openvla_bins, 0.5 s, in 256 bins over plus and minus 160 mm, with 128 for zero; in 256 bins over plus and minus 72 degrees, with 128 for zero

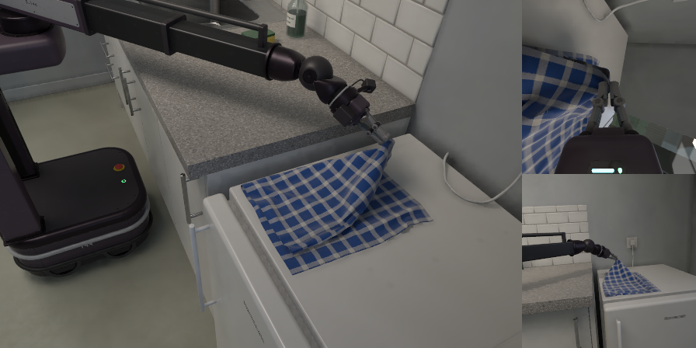R 253 -76 851, 70 71 -9, 37 -47 -80, 2. Camera 1473, 3 -75 -66

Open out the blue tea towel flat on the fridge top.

127 130 131 130 127 130 0
